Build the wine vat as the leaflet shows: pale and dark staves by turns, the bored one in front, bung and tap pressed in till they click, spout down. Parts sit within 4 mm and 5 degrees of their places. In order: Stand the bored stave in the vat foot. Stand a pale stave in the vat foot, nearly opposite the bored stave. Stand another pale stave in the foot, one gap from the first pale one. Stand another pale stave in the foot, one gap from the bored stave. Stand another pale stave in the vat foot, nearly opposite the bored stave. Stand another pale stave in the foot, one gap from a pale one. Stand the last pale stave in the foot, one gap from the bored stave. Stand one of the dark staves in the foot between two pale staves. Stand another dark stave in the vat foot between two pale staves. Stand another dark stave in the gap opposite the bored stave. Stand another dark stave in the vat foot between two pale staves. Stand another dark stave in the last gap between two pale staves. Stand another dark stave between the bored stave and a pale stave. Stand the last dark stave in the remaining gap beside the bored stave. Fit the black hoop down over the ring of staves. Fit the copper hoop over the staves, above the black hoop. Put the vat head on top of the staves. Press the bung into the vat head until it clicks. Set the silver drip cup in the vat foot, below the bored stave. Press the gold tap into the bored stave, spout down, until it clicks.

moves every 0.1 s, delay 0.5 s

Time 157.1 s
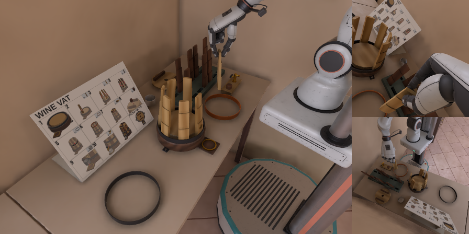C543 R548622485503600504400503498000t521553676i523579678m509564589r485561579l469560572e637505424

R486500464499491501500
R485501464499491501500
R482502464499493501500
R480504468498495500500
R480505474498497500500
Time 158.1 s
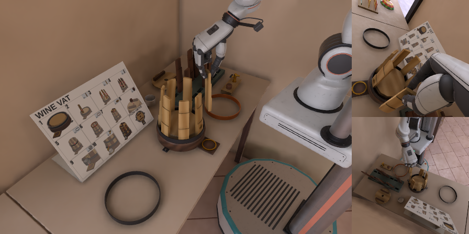C543 R531624445502600505405503468000t521553676i523579678m509564589r485561579l469560572e640505424

hold
hold
hold
hold
hold
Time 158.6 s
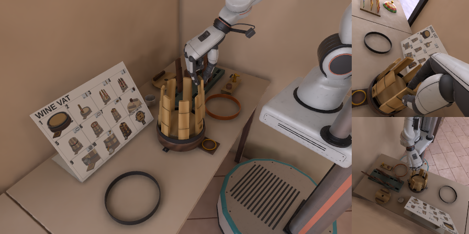C543 R524625438502600504406503466000t521553676i523579678m509564589r485561579l469560572e635504426

R501499501
hold
R501499501
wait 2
R501500501t503515496
R503501501499500501500
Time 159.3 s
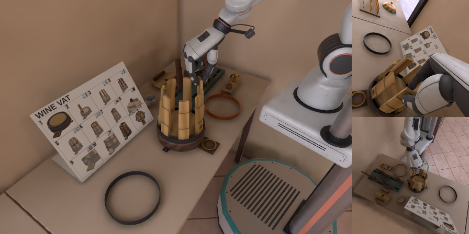C543 R524625438501600504406502466000t521553676i523579678m509564589r485561579l469560572e634504426

R504503501499501502500
R504503502499501502500
R504503502499501502500
R503503502
R503504501
R502505500
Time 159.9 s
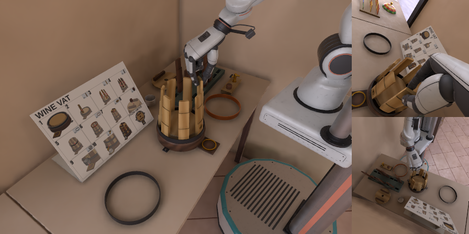C543 R524626438500600503406501466000t522553677i523580678m509564589r485561579l469560572e634504426

R501505500
R500504500
R501504500
R501504500
R501504500500500501500
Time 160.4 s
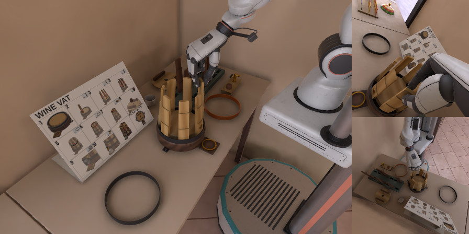C543 R525628439498600502405499468000t522553677i523580678m509564589r485561579l469560572e635504426

R501504500
R501504500
R501504500
hold
R501500500
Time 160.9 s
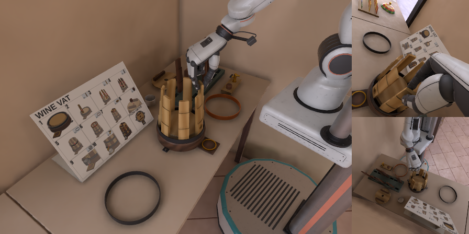C543 R525631438498600502405499468000t522553677i523580678m509564589r485561579l469560572e633505427

hold
hold
R501500501
R501500502500499500500
R500501502
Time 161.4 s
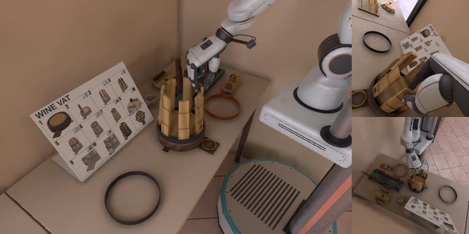C543 R525633438497600502405498467000t522553677i523580678m509564589r485561579l469560572e631505428

R500501502499499500500
R501502501
R501502501
R501499500
hold
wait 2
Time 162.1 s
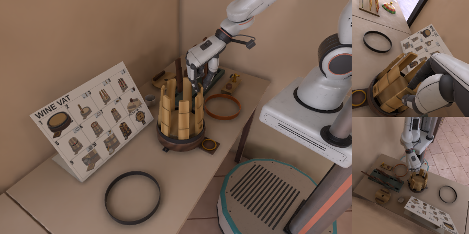C543 R525634439498600502406498466000t522553677i523580678m509564589r485561579l469560572e630505428

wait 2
Rt502511497i502489497
Rt500503499i500497499
Rt500499500i500501500
R501500501t500499500i500501500
Rt500498500i500502500
Rt500498500i499502500
Rt500494499i499506499m500500503r500499502l500499502
Rt500491499i499510499m500497506r501496505l500498505
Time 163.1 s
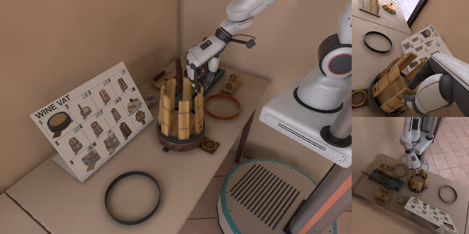C543 R525634439498600501406498466000t521552677i523581679m509564589r485561579l469560572e630505428

Rt500493500m499498511r501495507l502496506
Ri499505500m499500507r500498508l501498507
R501498500t500497500i499503500m499501506r500500506
R502495500t500496500i499503500m500500503r500500503l500500504
R502492500i500502500m500500503r500500503
R501488501m500500503r500500503l500500503
R500485501m500500503l501500502
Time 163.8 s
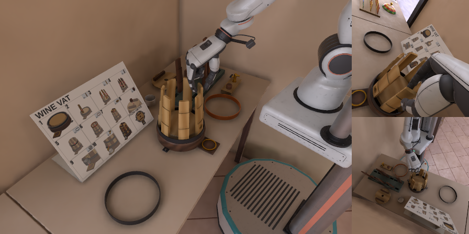C543 R525634439498600501406498466012t521542676i522591678m509562596r486557584l469557576e630505428

R501483501r500500502
R501484501m500500502
R501486501
R501488501
R501490500
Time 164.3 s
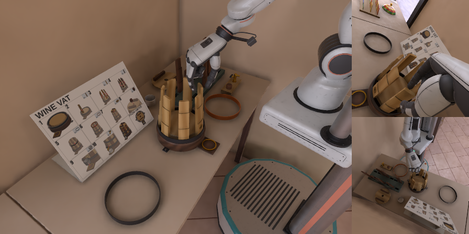C543 R525631439497600501406498466019t521538677i522595678m509562602r486557592l469556583e632505427

R501493500
R501497500
hold
hold
R501499506500502500500
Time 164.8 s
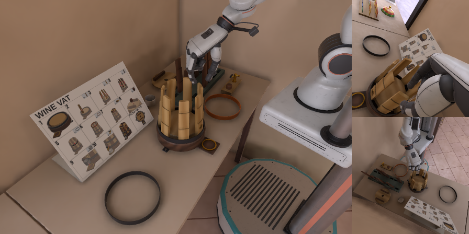C543 R525623439497600502406498466019t521538677i522595678m509562605r486557594l470556584e637505425

R502498513500504500500
R503497520500506499500
R504497525501508499500t501499500i500501500
R505496530501510499500
R505494534501511498500t500498500
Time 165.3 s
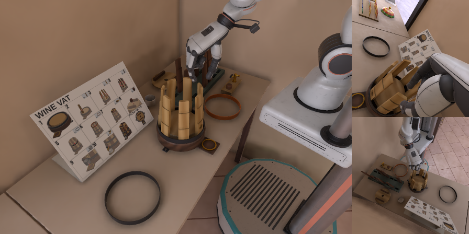C543 R525621439498600502406498466019t521538677i522595678m509562605r486557594l470556584e639505425

R505494538501512498500t500499500
R505496538501513498500t500499500i500501500
R506498538501513498500
R507498539502512499500
R507499540502512499500
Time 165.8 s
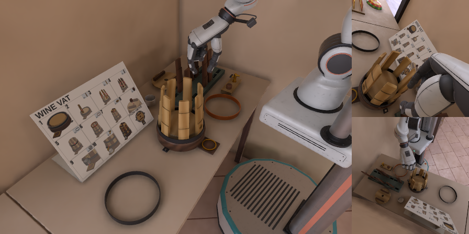C543 R527620452499600502402500481021t522537677i522596678m509562605r486557594l470556584e639505424

R507500540501513499500
R506502540501513499500
R505504540501513499500
R504504539501512499500
R504503538501512499500
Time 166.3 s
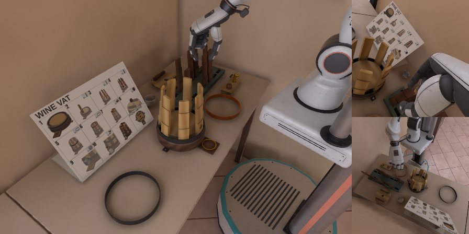C543 R529618473502600502400502504022t521536677i522597678m509562606r486557594l470556584e636505425

R504503540502513499500
R505503539502512499500
R505505539501512499500
R505509538501512499500t500501500
R504519530501510499500i499499500
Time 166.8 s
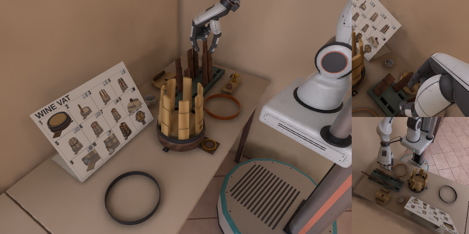C543 R532620495504600500404504527022t521536677i522597678m509562606r486557594l470556584e630505431

R503529520502507499500i499500500
R503532510t500504499i500496499m500500499r500500499
R503530502t500501500i500499500m499500500r499500500
R502524499t500503499i500497499m500500499
R501520498t501507499i501493499m500500496r500501497l500500497
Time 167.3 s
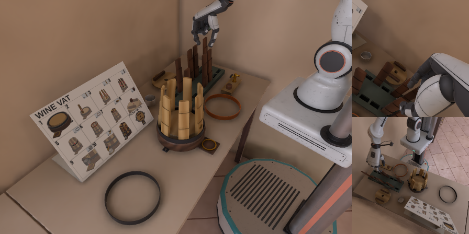C543 R534624516506600499413506548022t521536677i522597678m509562606r486557594l470556584e623506439

R501515498t501512497i502488497m500500495r500500496l500500496
R501510499i501491498m500500495r500500496l501500496
R501505499t499492502i499507502m500500503r500500503l500500503
Rt499489503i498510503m500499505r500500503l500500503
Rr500500503
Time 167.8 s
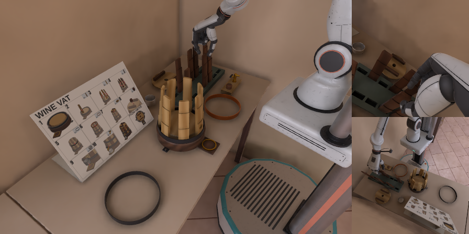C543 R535639520507600499415506552017t522539676i522594677m509562605r485557593l470556584e617509448

Rm500500502r500500501l500500501
Rr500500501
hold
R501499499
R501499498
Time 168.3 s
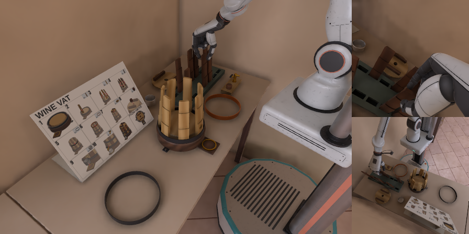C543 R535643520506600500415506552017t522539677i522594678m509561604r486557593l470556584e615510450

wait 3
Rt500506500i500494500
hold
Rt500506500i500494500
Rt500505500i501494500
Rt500504500i501494500
Rt500505500i501493500
